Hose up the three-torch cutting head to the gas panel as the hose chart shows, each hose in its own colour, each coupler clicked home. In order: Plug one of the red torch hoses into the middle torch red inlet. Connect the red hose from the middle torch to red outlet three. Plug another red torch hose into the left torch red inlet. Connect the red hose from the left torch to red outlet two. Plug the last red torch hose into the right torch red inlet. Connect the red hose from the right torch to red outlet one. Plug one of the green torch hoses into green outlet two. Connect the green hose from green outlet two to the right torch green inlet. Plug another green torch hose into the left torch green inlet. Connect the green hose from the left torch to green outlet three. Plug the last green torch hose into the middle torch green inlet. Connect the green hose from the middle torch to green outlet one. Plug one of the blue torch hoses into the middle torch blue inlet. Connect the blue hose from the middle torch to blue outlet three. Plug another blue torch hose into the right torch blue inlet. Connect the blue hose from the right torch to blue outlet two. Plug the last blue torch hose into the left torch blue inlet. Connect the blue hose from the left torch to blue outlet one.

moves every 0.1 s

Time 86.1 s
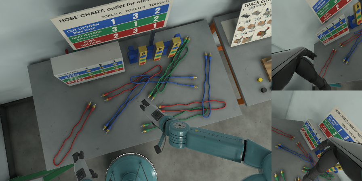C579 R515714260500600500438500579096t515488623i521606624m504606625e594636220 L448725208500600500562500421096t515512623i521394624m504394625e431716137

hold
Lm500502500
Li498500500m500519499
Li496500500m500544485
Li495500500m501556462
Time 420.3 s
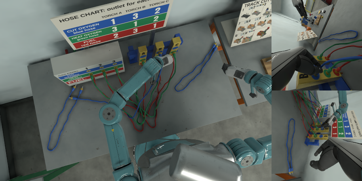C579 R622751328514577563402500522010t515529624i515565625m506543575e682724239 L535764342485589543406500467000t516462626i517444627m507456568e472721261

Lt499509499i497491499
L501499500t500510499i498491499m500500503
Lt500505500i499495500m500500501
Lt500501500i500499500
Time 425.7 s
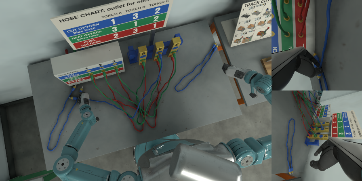C579 R622751328514577563402500522010t515529624i515565625m506543575e682724239 L410810292434574514485505401000t515463624i516442627m506457575e421737202

Lt500495500i502510498
Lt500495500i501506499
Lt500494500
Lt500491497i502512496m500500499
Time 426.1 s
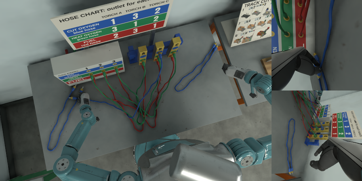C579 R622751328514577563402500522010t515529624i515565625m506543575e682724239 L410810292434574514485505401000t515461625i516443627m506457575e421737202

Lt501480492i504524491m500500497
Lt503470485i507535483
Lt504466483i508537481m500500497
Li507537481m500500497
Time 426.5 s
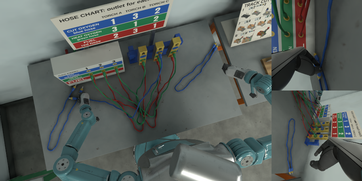C579 R622751328514577563402500522010t515529624i515565625m506543575e682724239 L410810292434574514485505401000t516461625i516444627m506457572e421737202

Lm500500497
Lm500500497
Lm500500497
L499500499m500500497
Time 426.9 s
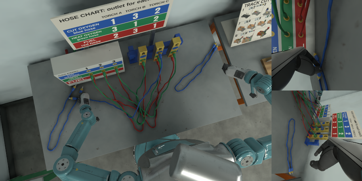C579 R622751328514577563402500522010t515529624i515565625m506543575e682724239 L410810292434574514485505401000t515461625i516444627m506457568e421737202

L499495499m500500497
L501483499499502500500m500500497
L504468500500506500500
L509458500500511500500m500499498
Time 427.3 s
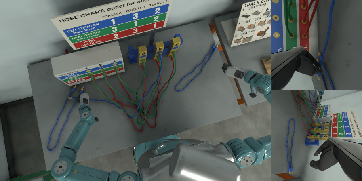C579 R622751328514577563402500522010t515529624i515565625m506543575e682725239 L410805292435574515483504402000t516461625i516444627m506457565e420733199

L515454500499515500500
L521453501499518500500
L526454502499518500500m500499499
L528456504499518500500
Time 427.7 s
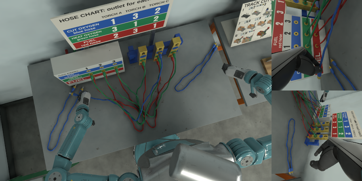C579 R622751328514577563402500522010t515529624i515565625m506543575e682724239 L419784293440574530458503409000t516461625i516444627m506455563e418725191

L529458506499518500500
L533462507499518499500e499485500
L539466507499518499500
L545471508499518500500
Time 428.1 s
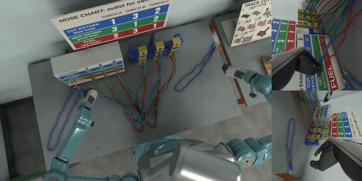C579 R622751328514577563402500522010t515529624i515565625m506543575e682724239 L434767296450575544436503423000t516461625i516444627m506455563e418719191

L549480508499518500500
L551485509499518500500
L552488510499518500500
L552490511499518500500
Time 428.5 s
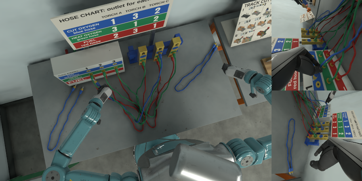C579 R622751328514577563402500522010t515529624i515565625m506543575e682724239 L455760300463575554418501442000t516461625i516444627m506455563e418718199

L552492510499519500500
L545498513499518500500
L533504521499517500500e509496532
L518510526499514500500e510498530
